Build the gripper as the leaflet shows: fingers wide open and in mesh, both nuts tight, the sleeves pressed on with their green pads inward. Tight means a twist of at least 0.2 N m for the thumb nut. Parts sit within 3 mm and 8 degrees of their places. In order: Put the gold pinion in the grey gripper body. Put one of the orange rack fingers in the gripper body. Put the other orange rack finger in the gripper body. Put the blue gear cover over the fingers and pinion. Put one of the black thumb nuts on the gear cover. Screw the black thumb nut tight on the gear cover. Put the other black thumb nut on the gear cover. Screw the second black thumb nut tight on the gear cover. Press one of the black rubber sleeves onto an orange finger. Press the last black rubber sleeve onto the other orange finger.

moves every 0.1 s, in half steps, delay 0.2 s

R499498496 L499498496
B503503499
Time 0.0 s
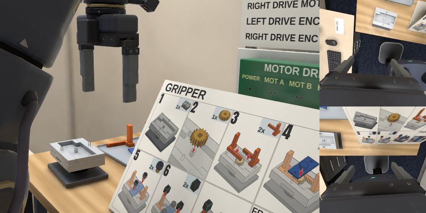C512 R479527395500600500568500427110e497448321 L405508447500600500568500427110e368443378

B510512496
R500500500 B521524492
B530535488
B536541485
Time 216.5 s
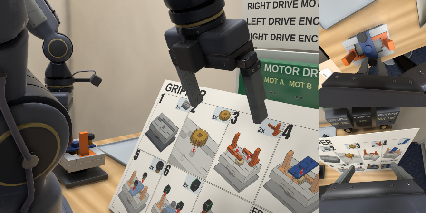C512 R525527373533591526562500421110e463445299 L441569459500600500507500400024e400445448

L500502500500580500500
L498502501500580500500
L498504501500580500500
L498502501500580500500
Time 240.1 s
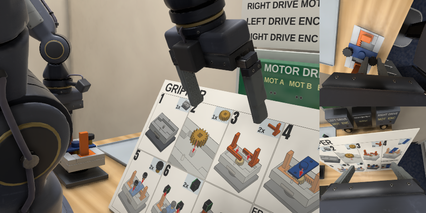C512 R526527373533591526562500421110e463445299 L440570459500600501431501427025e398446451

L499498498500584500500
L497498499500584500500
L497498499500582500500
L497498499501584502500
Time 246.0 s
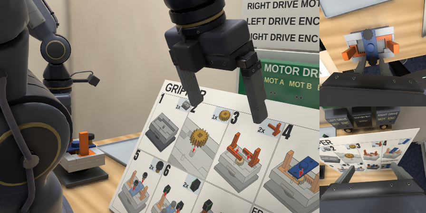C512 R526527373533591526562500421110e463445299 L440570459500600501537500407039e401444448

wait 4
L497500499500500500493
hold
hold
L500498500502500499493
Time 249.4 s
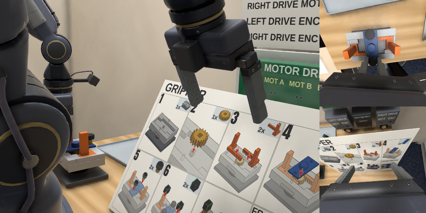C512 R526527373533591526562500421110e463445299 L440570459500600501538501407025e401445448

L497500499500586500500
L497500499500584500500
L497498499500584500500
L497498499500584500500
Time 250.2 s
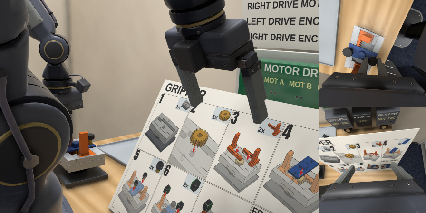C512 R526527373533591526562500421110e463445299 L440570459501600501431501427025e397446451

L499498498500584500500
L499498498498584501500
L497498499498584501500
L497498499500582500500
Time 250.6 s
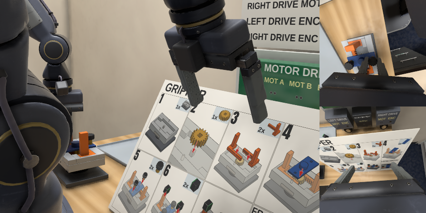C512 R526527373533591526562500421110e463445299 L440570459501600501402501479025e396447452

L497498499500584500500
L499498498500586500500
L499498498500584500500
L499498498500584500500
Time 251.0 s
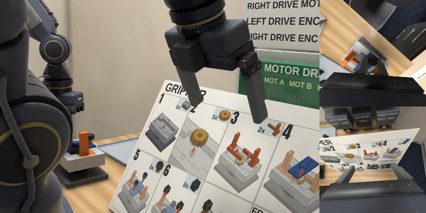C512 R526527373533591526562500421110e463445299 L440570459500600500407500538025e395447454

L499498498500584500500
L499498498500570500500
L499498498500538500500
hold
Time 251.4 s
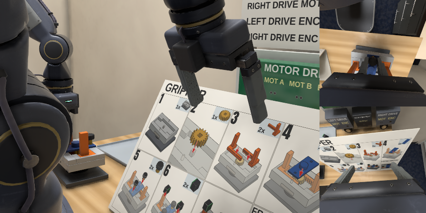C512 R526527373533591526562500421110e463445299 L440570459500600500445500583025e394448455

L499498498500502500500
hold
hold
L499498498500500500515
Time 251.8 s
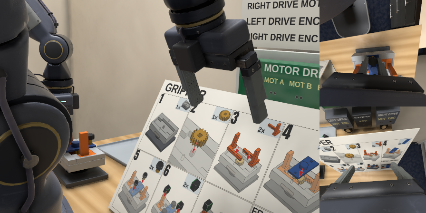C512 R526527373533591526562500421110e463445299 L440570459500600500460500592025e393449456

L499498498500500500514
hold
hold
hold
hold
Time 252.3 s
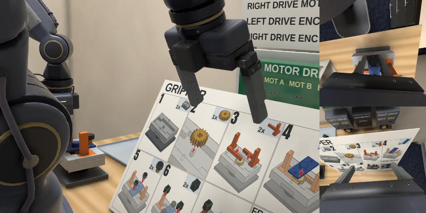C512 R526527373533591526562500421110e463445299 L440570459500600500460500592040e393449456

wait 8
L498500501500488500500
L498500501500464500500
L499500498500444500500
L499498498500434500500
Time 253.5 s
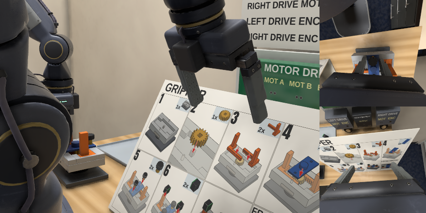C512 R526527373533591526562500421110e463445299 L440570459500600500455500589039e393449456

L499498498500434500500
L498498501502434499500
L498500501502434499500
L499500498500434500500
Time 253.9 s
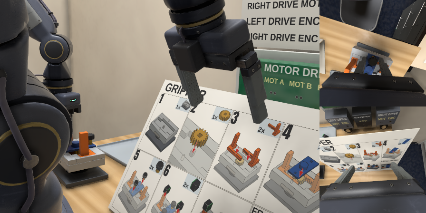C512 R526527373533591526562500421110e463445299 L440570459500600499420500561039e394448455

L499500498500436500500
L499498498500436500500
L499498498500434500500
L497500499500434500500
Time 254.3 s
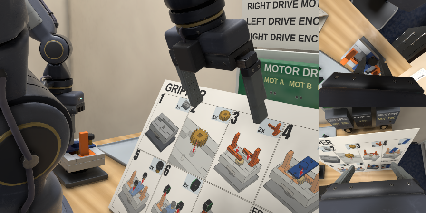C512 R526527373533591526562500421110e463445299 L440570459500600500402500518039e395447454

L500500500500434500500
L499500498500436500500
L500498500500434500500
L497498499500434500500
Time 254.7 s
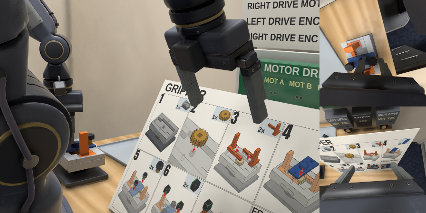C512 R526527373533591526562500421110e463445299 L440570459500600500404500472039e396447452

L498498501502434499500
L499500498502434499500
L499500498500434500500
L497500499500434500500
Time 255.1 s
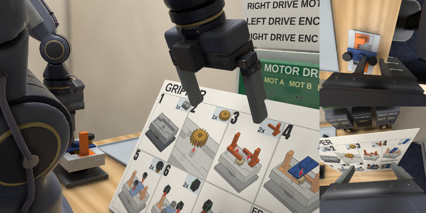C512 R526527373533591526562500421110e463445299 L440570459500600501427501432039e397446451

L497498499500434500500
L497498499500436500500
L500500500500436500500
L500500500500436500500
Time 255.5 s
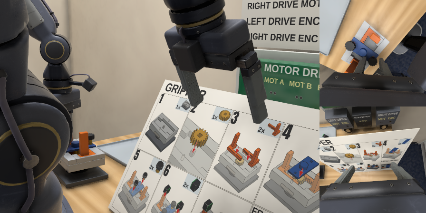C512 R526527373533591526562500421110e463445299 L440570459500600501466501406039e399445450

L499500498500436500500
L497498499499434498500
L497498499499434498500
L498498501500446500500
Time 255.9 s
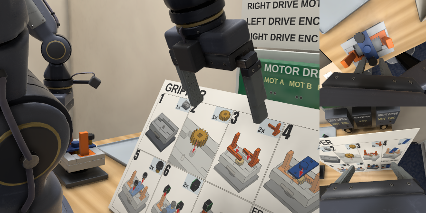C512 R526527373533591526562500421110e463445299 L440570459500600501511501401039e400445449

L499500498500472500500
L499500498500492500500
L499500498
hold
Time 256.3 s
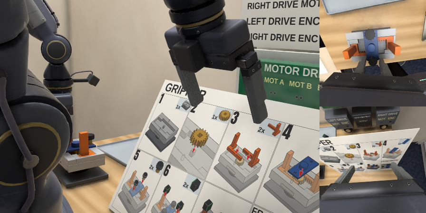C512 R526527373533591526562500421110e463445299 L440570459500600500540500408039e401445448

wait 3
L500498500502500499493
hold
L499498498500500500500
L497500499500500500504
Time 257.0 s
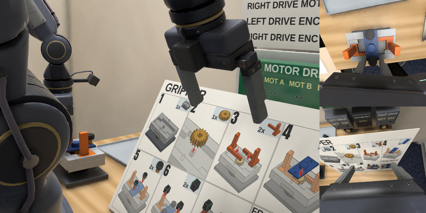C512 R526527373533591526562500421110e463445299 L440570459500600501540501408039e401445448

L497500499500500500500
L497500499500500500493
hold
hold
hold
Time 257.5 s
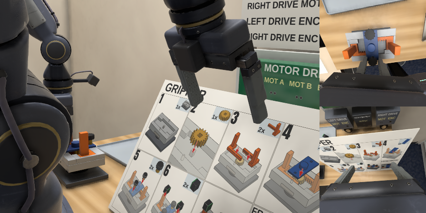C512 R526527373533591526562500421110e463445299 L440570459500600501540501408033e401444448

L500498500500500500493
hold
hold
hold
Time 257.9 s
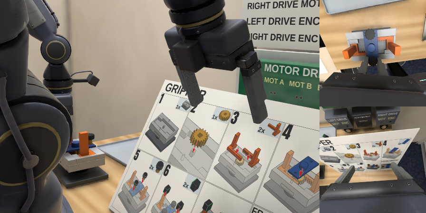C512 R526527373533591526562500421110e463445299 L440570459500600501540501408025e401445448

hold
hold
hold
L499498498
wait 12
L499498498500516500500
L499498498500546500500
L499498498500572500500
L498498501500584500500
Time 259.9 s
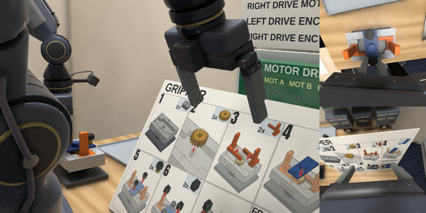C512 R526527373533591526562500421110e463445299 L440570459500600501537501407025e401445448

L498498501500586500500
L498498501500582500500
L499498498500584500500
L499498498500584500500
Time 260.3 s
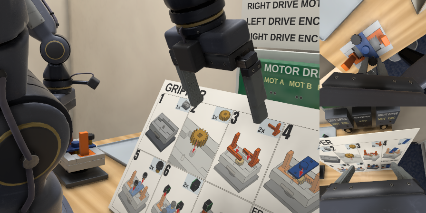C512 R526527373533591526562500421110e463445299 L440570459500600501484501401025e399445449

L499498498500584500500
L499498498500586500500
L499498498501584502500
L499498498501584502500
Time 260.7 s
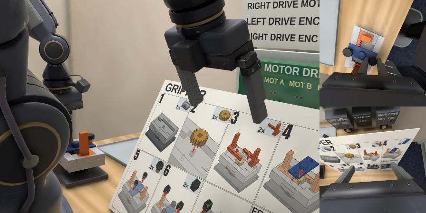C512 R525527373533591526562500421110e463445299 L440570459501600501437501423025e398446451

L499498498500586500500
L499498498500586500500
L499498498500584500500
L499498498500584500500
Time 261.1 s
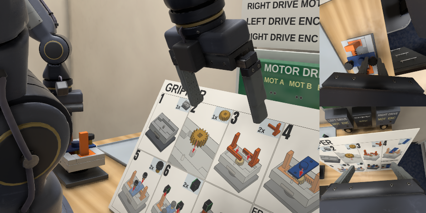C512 R526527373533591526562500421110e463445299 L440570459500600501404501472025e396447452

L497498499500584500500
L497498499500584500500
L497498499500584500500
L499498498501584502500
